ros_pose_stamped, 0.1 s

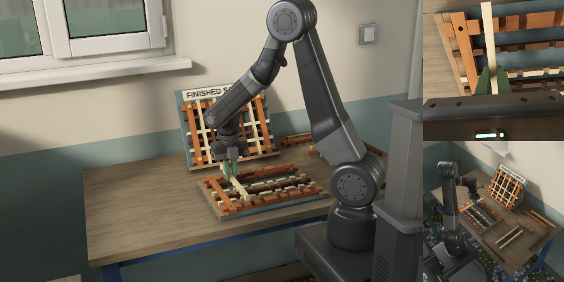R 412 228 861, -1 -1 -100, 0 -100 1, 11. Base. Camera -788 621 1481, 90 -25 -36, -29 -95 -6
pose: {position: {x: 0.4122, y: 0.2285, z: 0.8608}, orientation: {x: 1.000, y: -0.002, z: -0.004, w: 0.005}}
gripper: {position: 0.0113}
base: {forward: 0.0000, left: 0.0000, turn_left: 0.000}

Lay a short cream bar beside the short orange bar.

pose: {position: {x: 0.4115, y: 0.2371, z: 0.8521}, orientation: {x: 1.000, y: -0.002, z: -0.004, w: 0.002}}
gripper: {position: 0.0000}
base: {forward: 0.0001, left: 0.0001, turn_left: 0.000}
